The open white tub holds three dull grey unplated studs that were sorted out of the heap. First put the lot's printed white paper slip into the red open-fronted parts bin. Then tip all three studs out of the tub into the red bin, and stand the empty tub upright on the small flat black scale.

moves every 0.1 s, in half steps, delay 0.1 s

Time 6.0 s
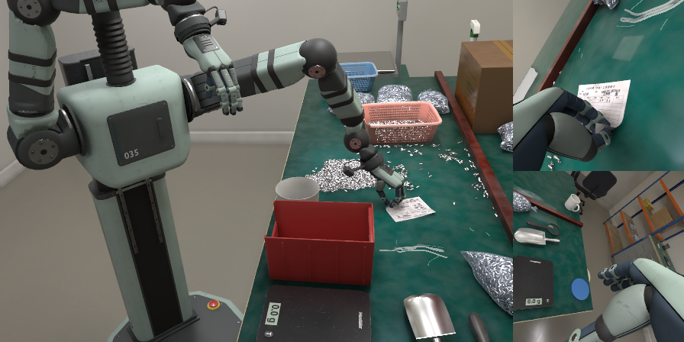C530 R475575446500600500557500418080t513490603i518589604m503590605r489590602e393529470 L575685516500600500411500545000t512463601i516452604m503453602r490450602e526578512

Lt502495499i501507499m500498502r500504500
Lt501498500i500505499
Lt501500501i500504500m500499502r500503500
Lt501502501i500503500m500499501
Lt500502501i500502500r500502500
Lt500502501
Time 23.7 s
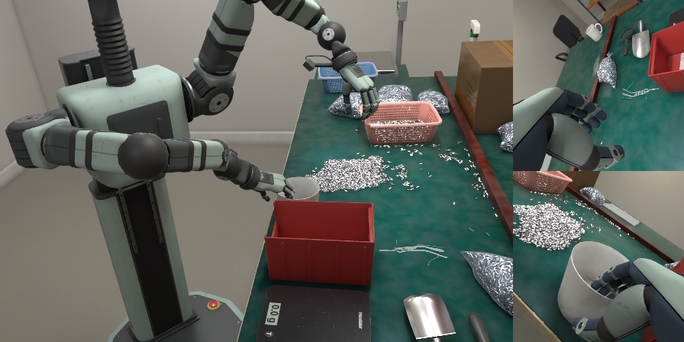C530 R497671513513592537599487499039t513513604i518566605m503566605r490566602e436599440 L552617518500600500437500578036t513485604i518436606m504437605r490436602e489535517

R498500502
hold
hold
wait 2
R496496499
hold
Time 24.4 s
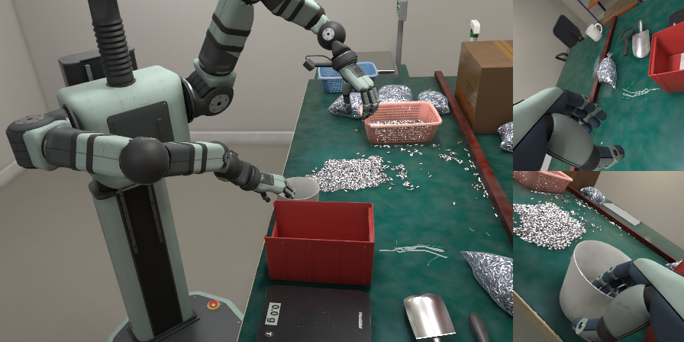C530 R497671513513592537599487499039t513513604i518566605m503566605r490566602e436599440 L552617518500600500437500578036t513485604i518436606m504437605r490436602e489535517

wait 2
Rt500503500i500496500m500497500r500496500
Rt500505500i500495500m500495500r500495500
Ri500495500r500495500
Rt500504500i500494500m500495500r500495500
Rt500504500i500494500m500495500r500495500
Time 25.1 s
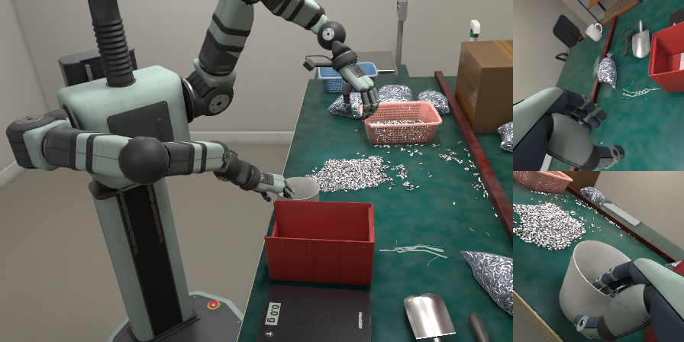C530 R497671513513592537599487499030t513518604i518560606m503561605r490561602e436599440 L552617518500600500437500578036t513485604i518436606m504437605r490436602e489535517

Ri500494500m500495500r500495500
Rt500504500i500494500m500495500r500495500
Rt500504500i500494500m500495500r500495500
Rt500504500i500494500m500495500r500495500
Rt500504500i500494500m500495500r500494500
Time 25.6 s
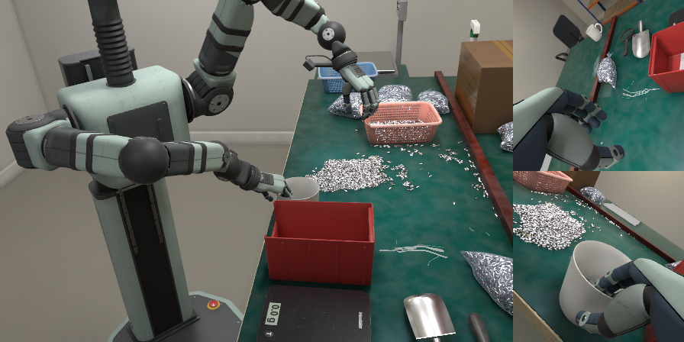C530 R497671513513592537599487499016t513523604i518551606m503553605r490553602e436599440 L552617518500600500437500578036t513485604i518436606m504437605r490436602e489535517

Rt500504500i500494500m500495500r500494500
Rt500504500i500493499m500495500r500494500
Rt500505500i500495499m500495500r500494500
Rt500505500m500495500r500495499
Rt499505500m500496500
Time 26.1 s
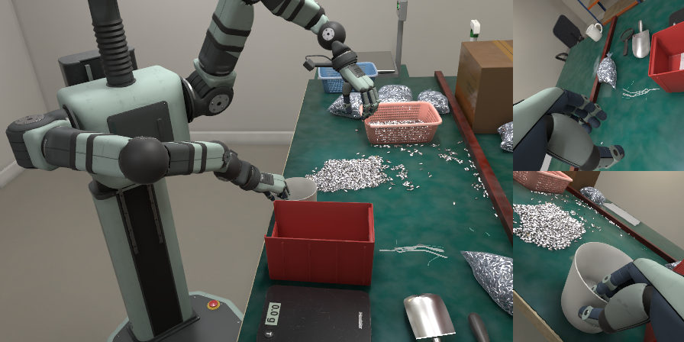C530 R497671513513592537599487499002t513529605i518543605m503545605r489544603e436599440 L552617518500600500437500578036t513485604i518436606m504437605r490436602e489535517

Rt500510497i499494498m500498499
Rt502521491i499487495m500496497r501497499
Rt504529485i498482491m500494496r501495498
Rt503527485i498482490
Rt503529485i496479489m501492497
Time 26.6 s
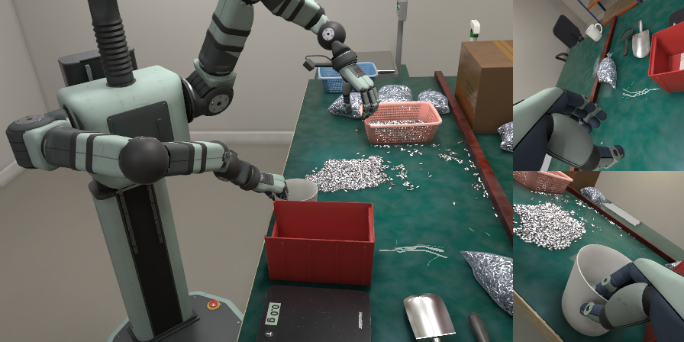C530 R497671513513592537599487499000t514532604i519542606m503542604r490543602e436599440 L552617518500600500437500578036t513485604i518436606m504437605r490436602e489535517

hold
hold
hold
R498494502e498504500
R498486502e499510492
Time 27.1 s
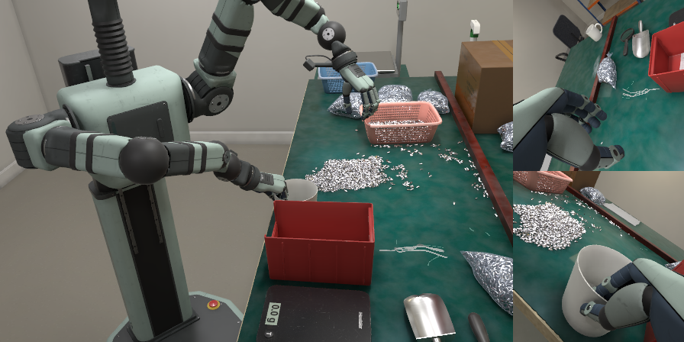C530 R497671513513592537599487499000t514532604i518542605m504541605r490543602e436599440 L552617518500600500437500578036t513485604i518436606m504437605r490436602e489535517

R496478499e493512489
R496470499e497498492
R498458500t501523490i498483492m500496498r500498499e499482496
R500450498t501521491i498484492m500497498
R498448498500502500500
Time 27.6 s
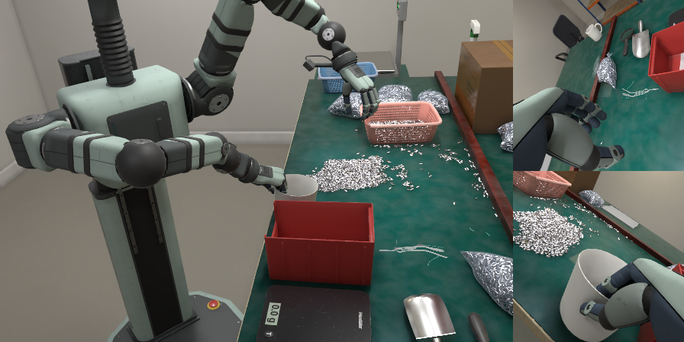C530 R497663513513592538599487499000t514532604i518542605m504540605r490542602e434597437 L552617518500600500437500578036t513485604i518436606m504437605r490436602e489534517

R497448495500504500500
R499448492500508500500
R501448490500510500500
R501448490500510500500
R501450490500510500500
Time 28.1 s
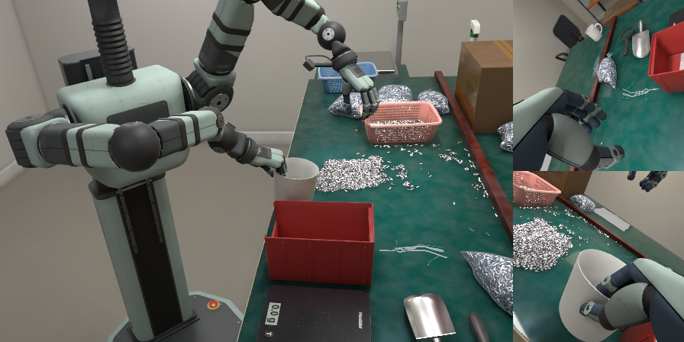C530 R498649511515592537599487492000t514531604i518542605m503541604r489542602e433588437 L552617518500600500437500578036t513485604i518436606m504437605r490436602e489534517

R503460492498510500500
R503470494498508500500
R503480496
R501486496500502498500
R498492498500502498500
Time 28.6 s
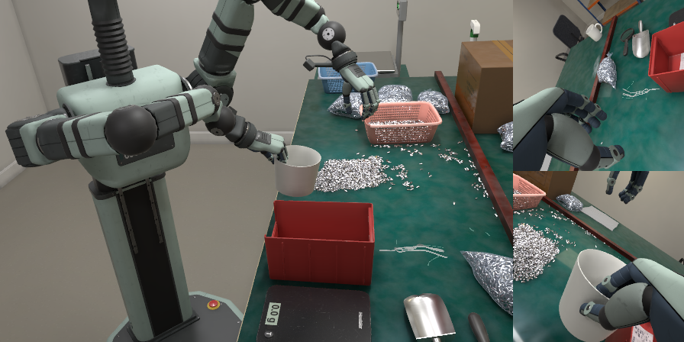C530 R499641509517592535598487486000t514531604i518542605m503541604r489542602e433582439 L552617518500600500437500578036t513485604i518436606m504437605r490436602e489534517

hold
hold
R498498500500500500500t500522490i498483492
hold
R498496500500502498500
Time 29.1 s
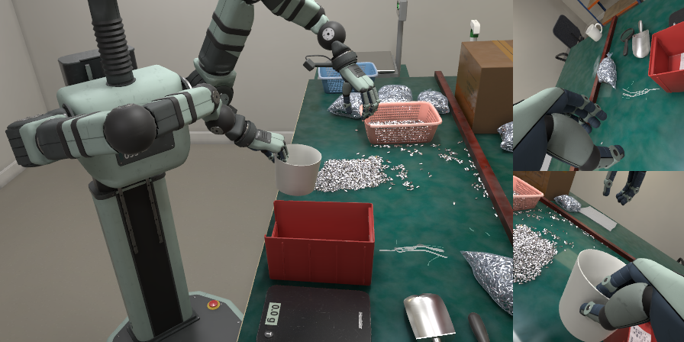C530 R499640508518592535598487485000t514532604i518542606m503541604r489542602e433582439 L552617518500600500437500578036t513485604i518436606m504437605r490436602e489534517

R500494500503504496500
R504492501505508495500
R508490499507514493500
R512486498510518489500
R515484494512522486500
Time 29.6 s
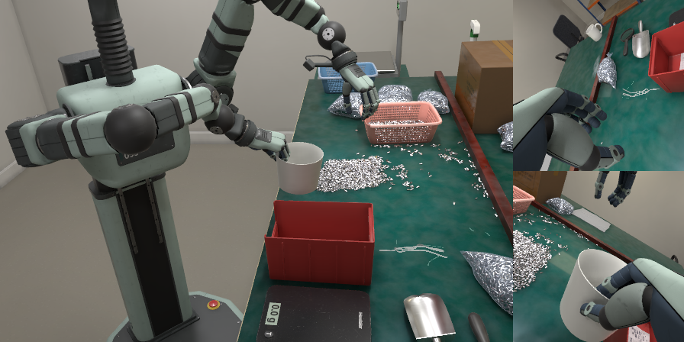C530 R501638508525589537596483476000t513532604i517542605m503541604r489542602e433583439 L552617518500600500437500578036t513485604i518436606m504437605r490436602e489534517

R515486492514524484500
R517486492514524484500
R517486492516522486500
R518486490518522486500
R518486488518522486500
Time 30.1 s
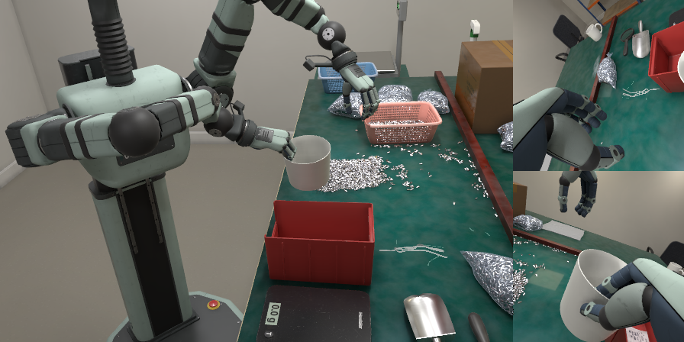C530 R508634506547577542584476451000t513532604i517542605m503541604r489542602e435586440 L552617518500600500437500578036t513485604i518436606m504437605r490436602e489534517

R518488488518522488500
R520488489520522489500
R520488489522520487500
R520490487522520489500
R521492483524518489500
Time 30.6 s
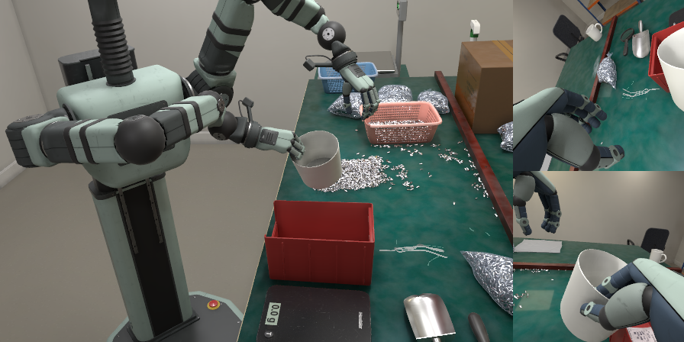C530 R515631502564563545569479431000t513532604i517542605m503541604r489542602e436591441 L552617518500600500437500578036t513485604i518436606m504437605r490436602e489534517

R519492482524518489500t500522491m500497499r500499500
R517494480523518491500
R515494480525516491500
R515494480526516489500
R513494480526516489500r501497499
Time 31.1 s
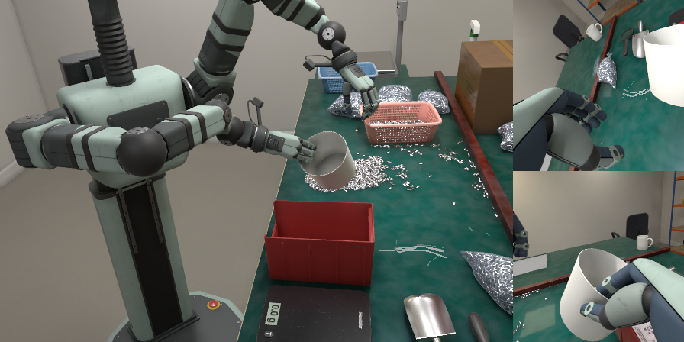C530 R521629497575547546557490418000t513532605i517542606m503541605r489543603e435596439 L552617518500600500437500578036t513485604i518436606m504437605r490436602e489534517

R511496479527514492500
R507494479527512492500
R505494480527512492500
R504496482529512492500
R504498484529510494500
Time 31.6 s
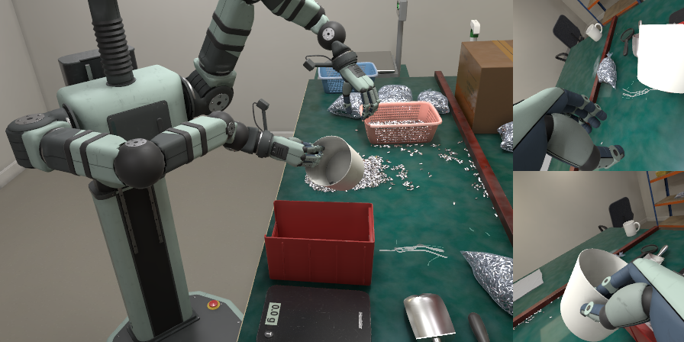C530 R524627492584528546545509411000t513532605i517542606m503541605r490542603e434601436 L552617518500600500437500578036t513485604i518436606m504437605r490436602e489534517

R502498482529508494500
R499500480529508494500
R497502481529508496500
R498504484529506496500
R498504484527506496500
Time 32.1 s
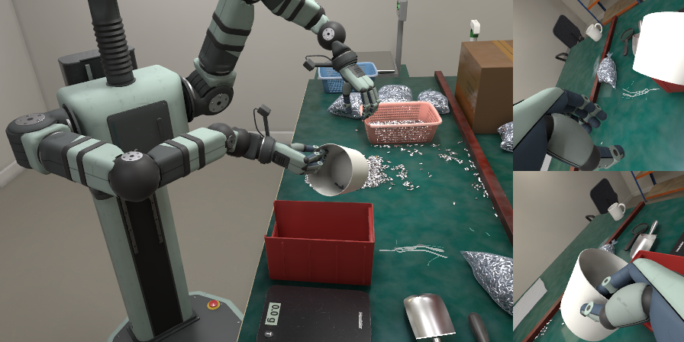C530 R526627486589511544539533414000t513532605i517542606m503541605r490542603e431605432 L552617518500600500437500578036t513485604i518436606m504437605r490436602e489534517

R497504481525504495500
R495506481525504495500
R492506483523502495500
R492506485521502493500
R492504487519502493500
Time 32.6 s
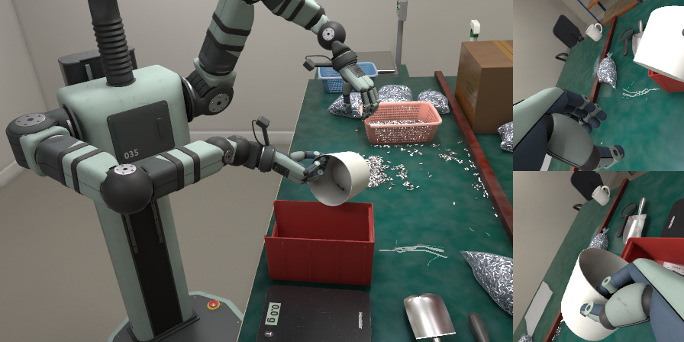C530 R525628481591497542538550422000t513532605i517542605m503541605r490542603e427608428 L552617518500600500437500578036t513485604i518436606m504437605r490436602e489534517

R492506487519500493500
R492506487517500492500
R490504486515500492500
R489504490514500490500
R489506490514500490500
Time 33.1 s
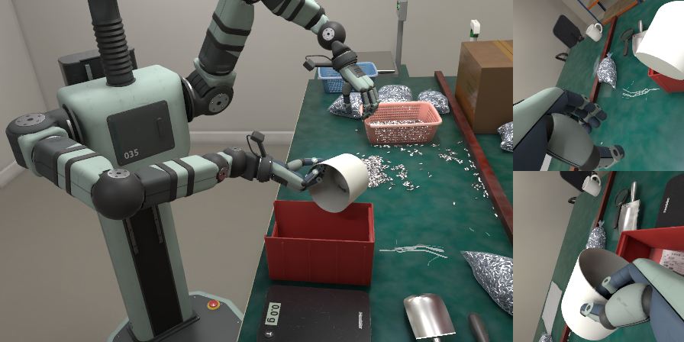C530 R523630477590484540541560432000t513532605i517542605m503541605r490542603e425607425 L552617518500600500437500578036t513485604i518436606m504437605r490436602e489534517

R489506490513500492500
R487504490513500492500
R487504490514500490500
R489506490514500490500
R489506490514500490500
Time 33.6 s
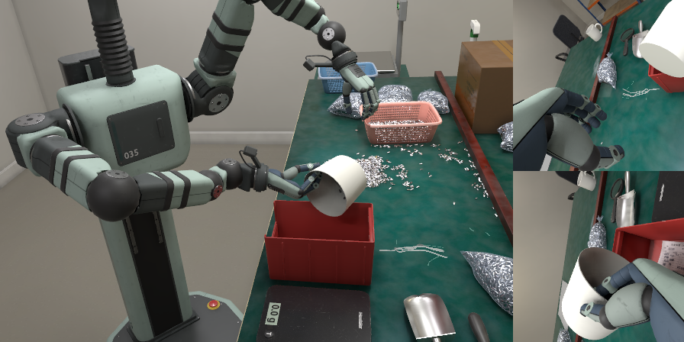C530 R521631474588471537547565440000t513532605i517542605m503541605r490542603e423607423 L552617518500600500437500578036t513485604i518436606m504437605r490436602e489534517

R489506492514500490500
R489506490514500490500
R489508490514500490500t500522490i498482491r500499500
R487508490512500488500
R487510490512500488500
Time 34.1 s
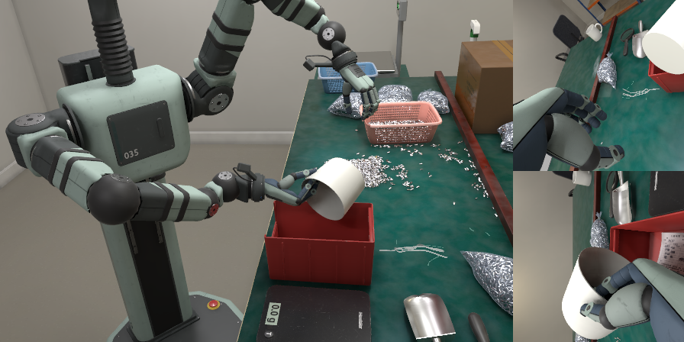C530 R518633472585458533553567448000t513531605i518542605m503541605r489543603e424610424 L552617518500600500437500578036t513485604i518436606m504437605r490436602e489534517

R489510490512500489500i497483492r500497499
R489508490512500489500
R489510490514500488500
R489508490514500488500i497485493r501496498
R489510492512500489500
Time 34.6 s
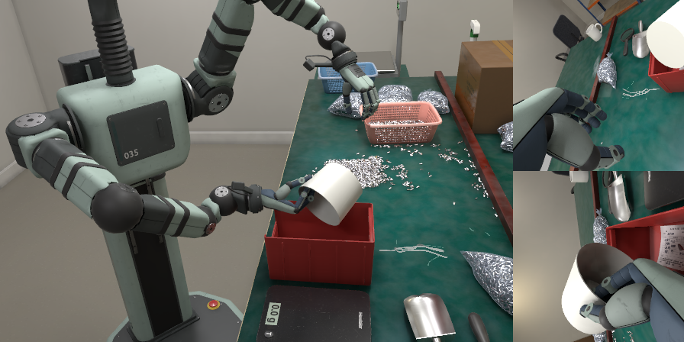C530 R516636468580446527560567457000t513531605i518541605m503541605r489543603e423617425 L552617518500600500437500578036t513485604i518436606m504437605r490436602e489534517

R489508492510500489500
R491506495509500491500
R493504495509500493500
R492502497505500495500
R494502497503500496500
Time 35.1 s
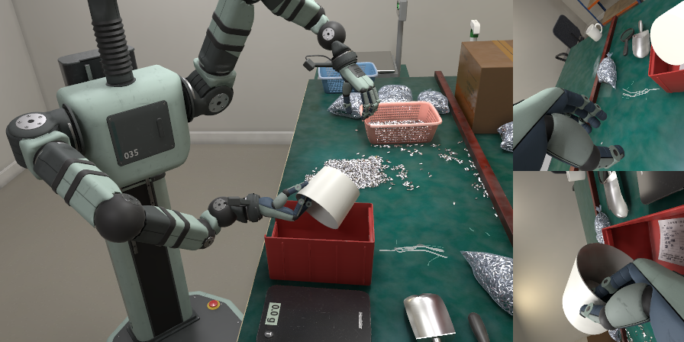C530 R514637466575437521566566463000t513530605i518541605m503541605r489542603e422622427 L552617518500600500437500578036t513485604i518436606m504437605r490436602e489534517

hold
hold
hold
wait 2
R496494501498500502500
R496490499494500503500t501524489
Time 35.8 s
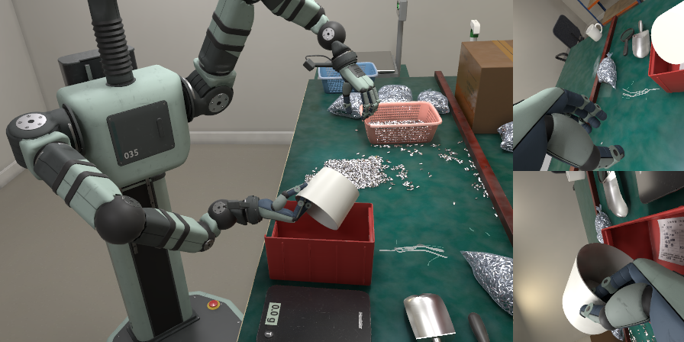C530 R514638466575437521566565463000t513530605i518541605m503541605r489542603e422622427 L552617518500600500437500578036t513485604i518436606m504437605r490436602e489534517

R496486499489502505500
R494482499485502506500
R493478495479502509500
R493476493474502511500
R495474493472504512500
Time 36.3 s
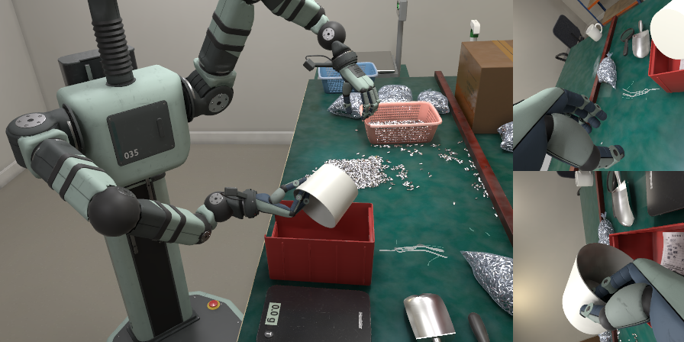C530 R513633465580447530560563451000t513531605i518541605m503541605r489542603e422613423 L552617518500600500437500578036t513485604i518436606m504437605r490436602e489534517

R495474491472504512500
R493474491472502512500
R493478491472502512500
R493482489472504512500
R491488489470502514500
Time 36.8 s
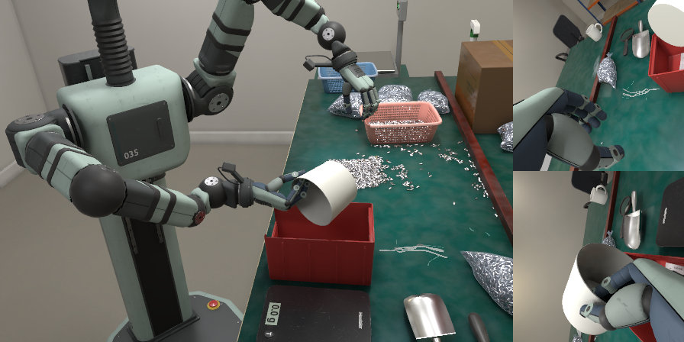C530 R512628463586467539551554433000t513531605i518541605m503541605r489542603e419599418 L552617518500600500437500578036t513485604i518436606m504437605r490436602e489534517

R492492487470502514500
R494494485470502512500
R494496485470500510500
R494498483470498512500
R495498481470498512500
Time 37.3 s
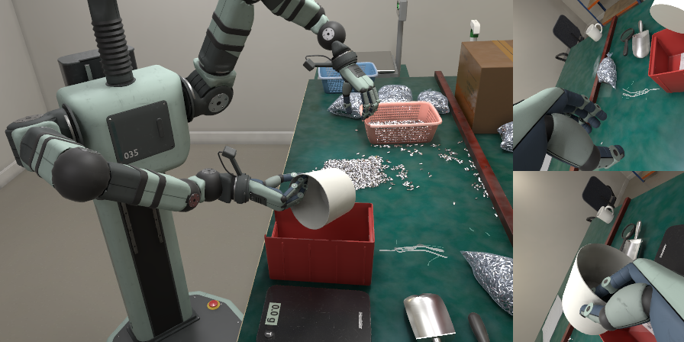C530 R511628459589490545545538419000t513531605i518541605m503541605r489542603e415590416 L552617518500600500437500578036t513485604i518436606m504437605r490436602e490534517

R495496479470498512500
R493496477470498512500
R492496473472498510500t502524489i497484492
R494498473472496510500
R496498473470494512500
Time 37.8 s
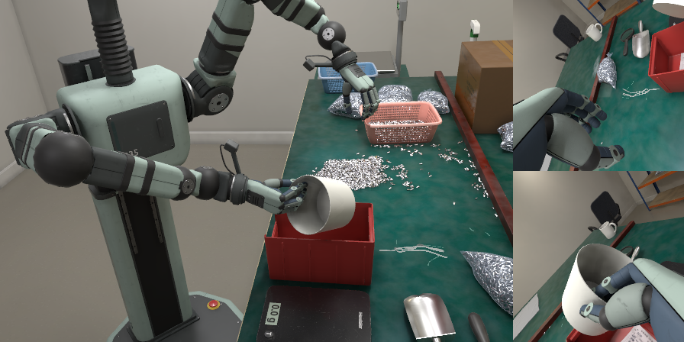C530 R510629451587515547544517412000t513531605i518541605m503541605r489542603e411581415 L552617518500600500437500578036t513485604i518436606m504437605r490436602e490534517

R494498473470494512500
R492500473470494512500
R494500473472492512500
R493500475472492512500
R493498477472492512500
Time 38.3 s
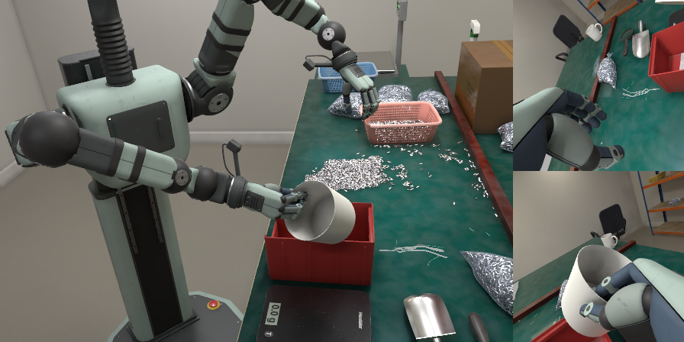C530 R509630444581536546549499413000t513531605i518541605m503541605r489542603e408572416 L552617518500600500437500578036t513485604i518436606m504437605r490436602e490534517

R493498479472490512500
R493502479472490514500
R493504477474490515500
R493504475474488513500
R491506475474488513500
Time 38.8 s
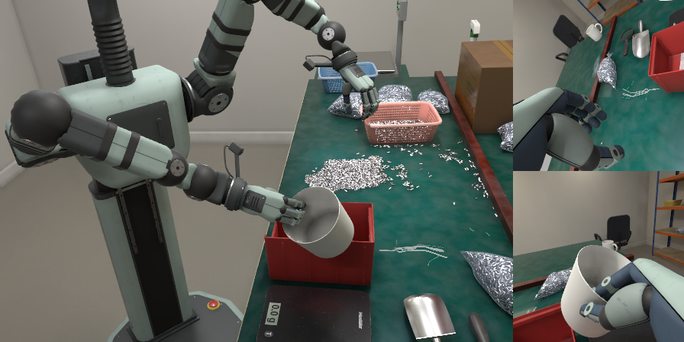C530 R507631437571557541559484421000t513531605i518541605m503541605r489542603e406565419 L552617518500600500437500578036t513485604i518436606m504437605r490436602e490534517

R490512472474488515500
R492516471473488516500
R494518471476488515500
R494520471476488515500
R493530477475488517500
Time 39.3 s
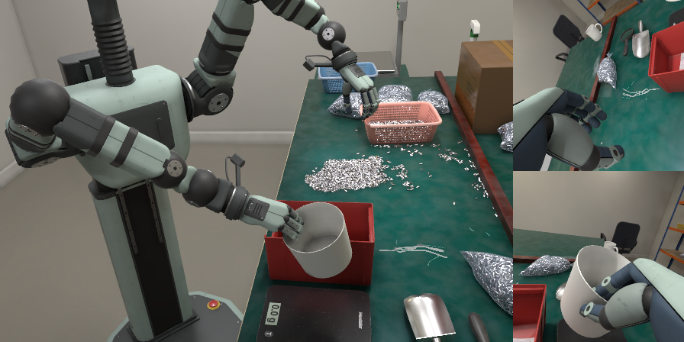C530 R505637429556576532570476433000t513531605i518541605m503541605r489542603e407562421 L552617518500600500437500578036t513485604i518436606m504437605r490436602e490534517

R495538481476490515500
R494548487480492513500
R495556491484492512500
R497558494489494509500
R497556495493496505500
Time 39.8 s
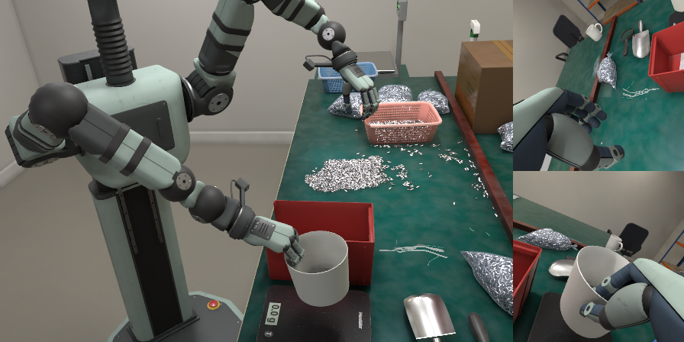C530 R504651425544587522579475444000t513531605i518541605m503541605r489542603e413567423 L552617518500600500437500578036t513485604i518436606m504437605r490436602e490534517

R496546497494498503500
R498534500495500503500
R498524502495500503500
R496518501498498502500
hold
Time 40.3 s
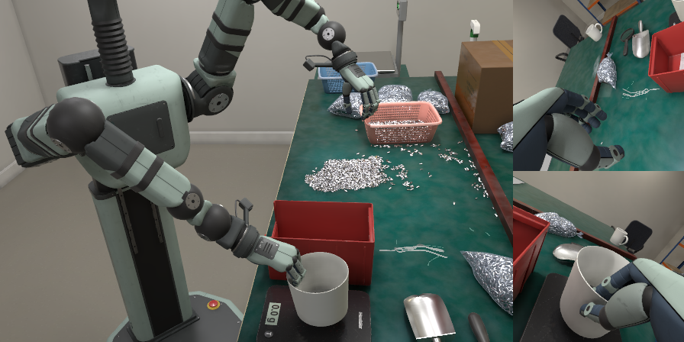C530 R504661424541589519580475446000t513531605i518541605m503541605r489542603e417573423 L552617518500600500437500578036t513485604i518436606m504437605r490436602e489534517

hold
R498498500
hold
hold
R498500502
R498502500500500502500
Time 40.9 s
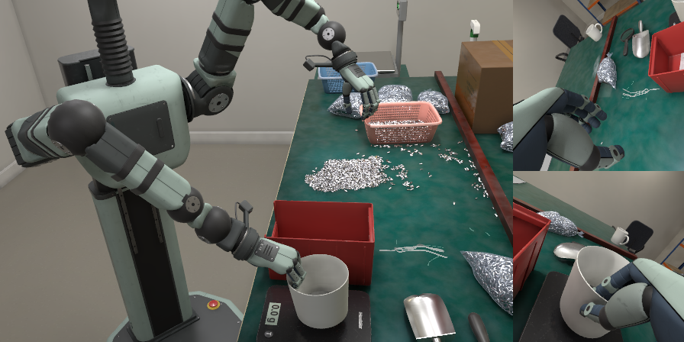C530 R504662424541589520580475446000t513531605i518541605m503541605r489542603e417573423 L552617518500600500437500578036t513485604i518436606m504437605r490436602e489534517

R496504499501500504500
R496504499503500505500
R496506499503500506500
R496510499503500506500
R498512500501500504500
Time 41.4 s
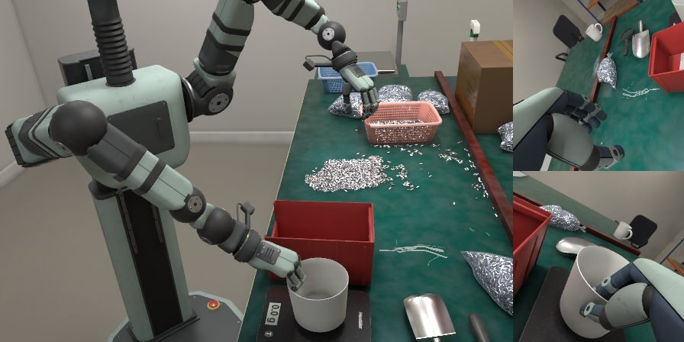C530 R504664424536591522582481446000t513531605i518541605m503541605r489542603e418574423 L552617518500600500437500578036t513485604i518436606m504437605r490436602e489534517

R498514500501500504500
R498512500
R498508500
R498506500
hold
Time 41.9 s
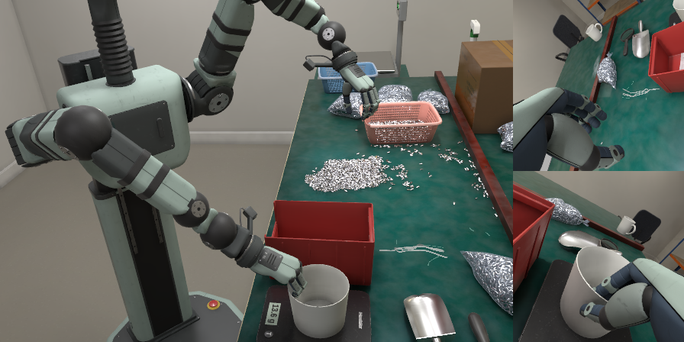C530 R504667424534591523582483445000t513531605i518541605m503541605r489542603e419576423 L552617518500600500437500578036t513485604i518436606m504437605r490436602e489534517

R496504501t502525489i497482491r501496498
Rt503528487i497481490m501496498r501495498
Rt503530485i497479489 L498500500
Rt503531483i497478488m501495497
Rt502524489i498483492m500497498r501496498
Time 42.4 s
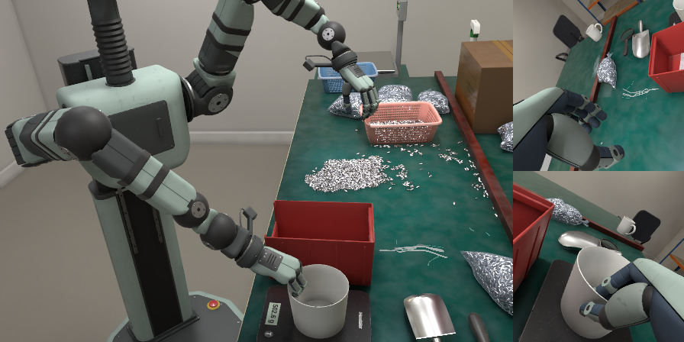C530 R504667424534591522582483445000t514531605i518541605m504540605r490541603e419576423 L552617518500600500437500578036t513485604i518436606m504437605r490436602e490534517

R496502499t500509498i499494498m500499500r500499499
R496500499t500499500i501500500m500501500r500501500
Ri501501500m500501500
Rt500500499m500501500r500502500
Rt500500499i500502500m500502500r500502500
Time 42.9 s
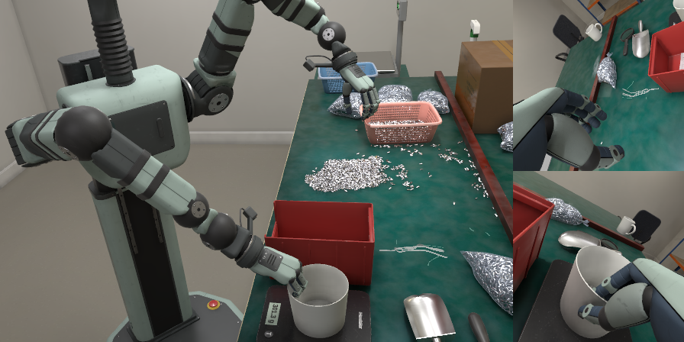C530 R504667424534591523582483445001t514528605i518541605m504541605r490543603e419576423 L552617518500600500437500578036t513485604i518436606m504437605r490436602e490534517

Rt500499499i500505500m500504500r500504500
Rt500495499i500512500m500509500r500508500
Rt499491500i500515499m500511501r500511500
R498490500t499490501i500517499m500513501r500508499
R496482499t499490501i500513500m500512501r500509499
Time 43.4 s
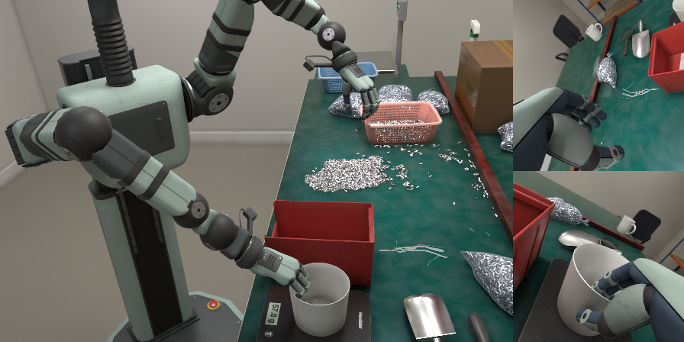C530 R504667424534591523582483445022t513520604i518555605m504554605r490554602e419576423 L552617518500600500437500578036t513485604i518436606m504437605r490436602e490534517

R494472499t500490500i500511501m500512500r500510500
R490462497t500490500i500509501m500511500r500512500
R487450494t500489500i500510500m500511500r500513500
R481442491t500489500i500511500m500511500r500513500
R475438488t500489500i500511500m500511500r500513500
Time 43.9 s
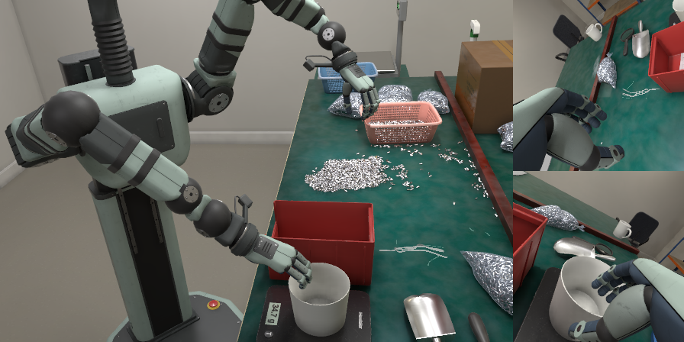C530 R501654422534591522582483445059t512503605i518574606m504574606r489574602e414567424 L552617518500600500437500578036t513485604i518436606m504437605r490436602e490534517

R473436488t500489500i500511500m500511500r500512500
R467438491t500489498i500510499m500511499r500510500
R458442494i500510498m500511499r500508500
R454446496r500507500
R452450495
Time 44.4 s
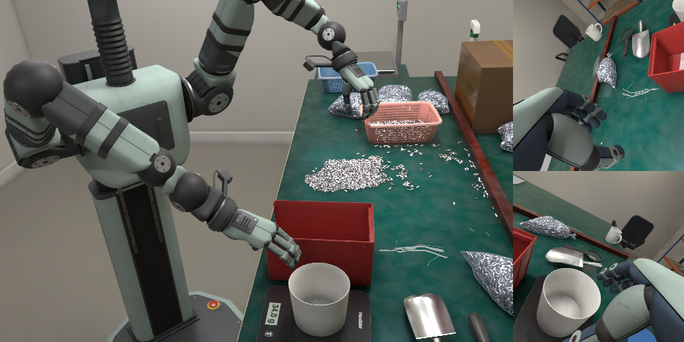C530 R492639420534591522582483445080t512490603i518588604m504589605r489588602e401554425 L552617518500600500437500578036t513485604i518436606m504437605r490436602e490534517

R448452497
R444456496
R442462496
R444468498
R452476499
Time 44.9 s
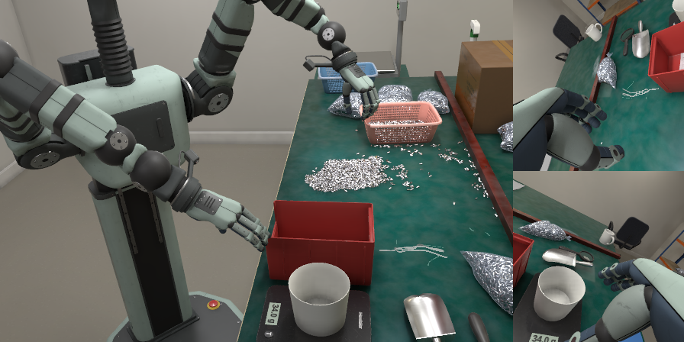C530 R477628419534591522582482445080t512490603i518589604m504590605r489590602e385545426 L551617518500600500437500578036t513485604i518436606m504437605r490436602e490534517

R460482500
R472486500
R480490499
R490494501
hold
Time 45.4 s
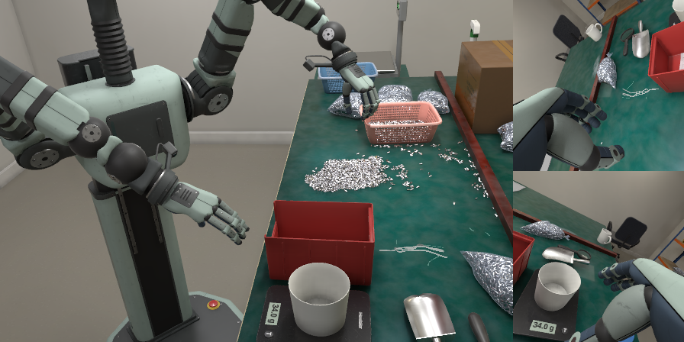C530 R470625419534591522582483445080t512490603i518589604m504590605r489590602e378542427 L551617518500600500437500578036t513485604i518436606m504437605r490436602e490534517

R498498502
hold
hold
hold
hold
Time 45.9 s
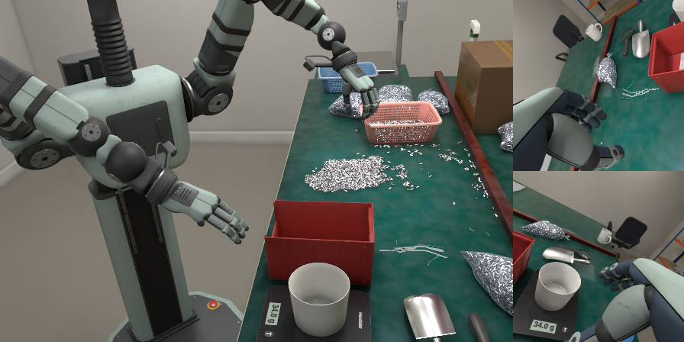C530 R470625419534591522582483445080t512490603i518589604m504590605r489590602e378542427 L552617518500600500437500578036t513485604i518436606m504437605r490436602e490534517

hold
hold
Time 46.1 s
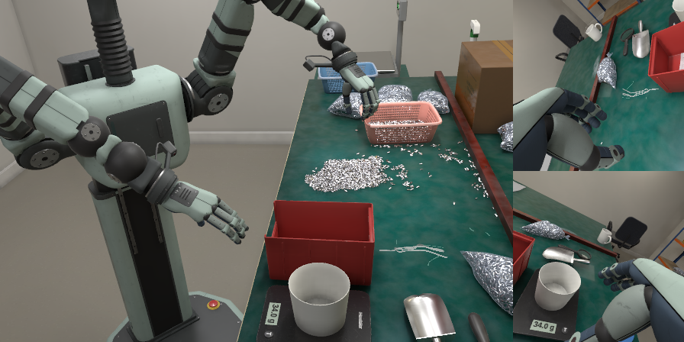C530 R470625419534591522582483445080t512490603i518589604m504590605r489590602e378542427 L552617518500600500437500578036t513485604i518436606m504437605r490436602e490534517

hold
hold
hold
hold
hold
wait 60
done
